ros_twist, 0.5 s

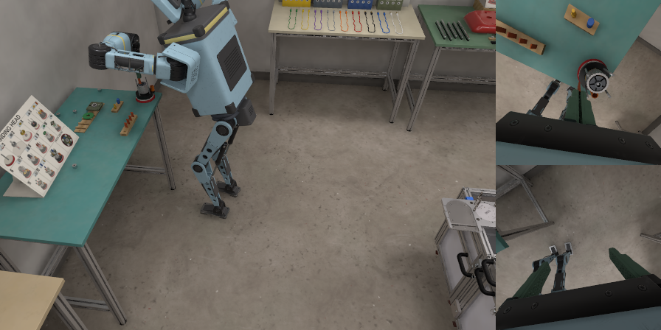R 330 -332 992, -1 1 -100, 0 -100 -1, 110. L 391 80 1001, -1 1 -100, 44 -90 -1, 2. Base. Camera -827 1626 2107, 25 -67 -70, -94 -34 -2

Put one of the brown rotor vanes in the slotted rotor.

right_twist: {linear: {x: 0.000, y: 0.000, z: 0.000}, angular: {x: 0.00, y: 0.00, z: 0.00}}
right_gripper: {position: 0.110}
left_twist: {linear: {x: 0.018, y: -0.096, z: -0.011}, angular: {x: 0.00, y: -0.01, z: 0.06}}
left_gripper: {position: 0.000}
cmd_vel: {linear: {x: 0.000, y: 0.000}, angular: {z: 0.000}}
